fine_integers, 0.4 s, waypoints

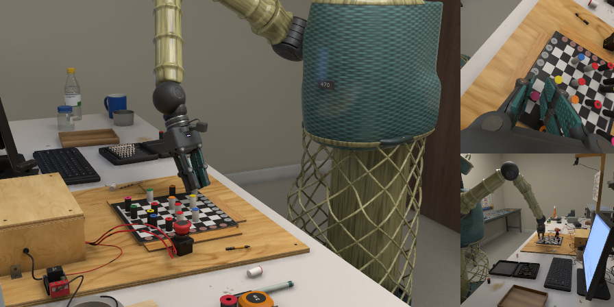R 748 -28 61, 7 49 -87, 99 -14 0, 22. Camera 1755 967 562, -72 -63 -29, -66 75 1
74812,-2787,6120,-20700,-18061,-5495,2189

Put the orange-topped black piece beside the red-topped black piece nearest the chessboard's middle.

74865,-2825,7340,-20711,-18071,-5497,2190
